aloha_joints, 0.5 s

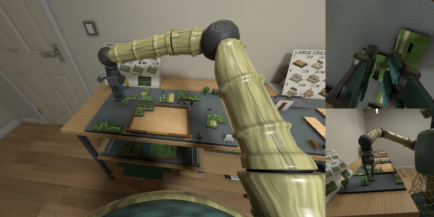R joints 114 6 67 82 -63 -76 -21, 764 173 68, 0 -1 -100, 100 -4 0, 19. Torso joints 506. Base. Head -7 42. Camera 134 -10 511, 74 -9 -67, -12 -99 0
[1.994, 0.110, 1.172, 1.428, -1.094, -1.322, -0.364, 0.17, 0.506, 0.000, 0.000, 0.000, -0.123, 0.733]

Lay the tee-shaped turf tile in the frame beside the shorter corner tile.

[1.985, 0.107, 1.161, 1.431, -1.099, -1.306, -0.362, 0.00, 0.506, 0.000, 0.000, 0.000, -0.121, 0.733]
